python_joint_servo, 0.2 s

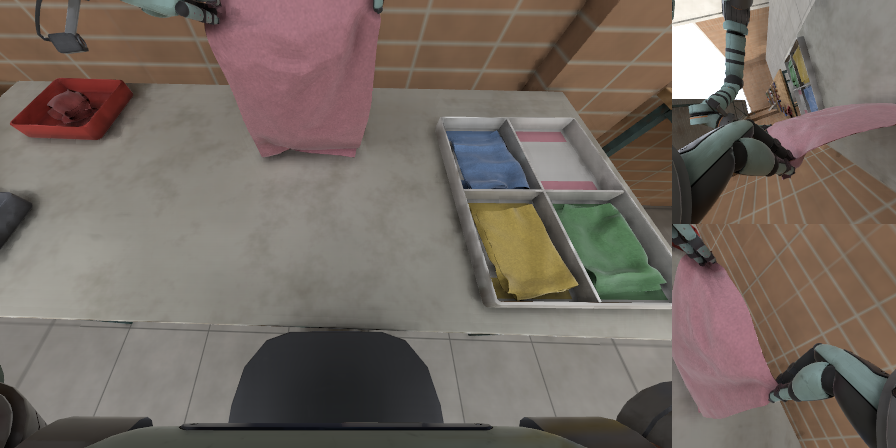R joints 124 52 -73 90 108 -94 77, 594 -51 325, 12 -7 -99, 95 31 9, 0, tips 12 32 106, 17 43 106, 5 42 107. L joints 72 71 -25 99 135 -66 -75, 592 173 309, 77 -38 -51, 41 91 -6, 0, tips 9 -38 105, 18 -40 105, 1 -41 106. Torso joints 159. Base. Head 0 49. Camera 191 1 451, 46 0 -89, 0 -100 0
right.servo_j([2.159, 0.913, -1.279, 1.579, 1.884, -1.638, 1.344])
right.gripper.move(0.000)
right.move_thumb(0.012, 0.032, 0.106)
right.move_index(0.017, 0.043, 0.106)
right.move_middle(0.005, 0.042, 0.107)
left.servo_j([1.260, 1.234, -0.437, 1.721, 2.364, -1.151, -1.313])
left.gripper.move(0.000)
left.move_thumb(0.009, -0.038, 0.105)
left.move_index(0.018, -0.040, 0.105)
left.move_middle(0.001, -0.041, 0.106)
torso.move(0.159)
base.move(0.000, 0.000, 0.000)
head.move(0.000, 0.849)

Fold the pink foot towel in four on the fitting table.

right.servo_j([2.150, 0.951, -1.294, 1.700, 1.874, -1.634, 1.428])
right.move_thumb(0.015, 0.060, 0.096)
right.move_index(0.016, 0.027, 0.099)
right.move_middle(0.004, 0.032, 0.102)
left.servo_j([1.202, 1.308, -0.448, 1.829, 2.351, -1.066, -1.269])
left.move_thumb(0.015, -0.060, 0.096)
left.move_index(0.016, -0.026, 0.099)
left.move_middle(0.004, -0.033, 0.102)
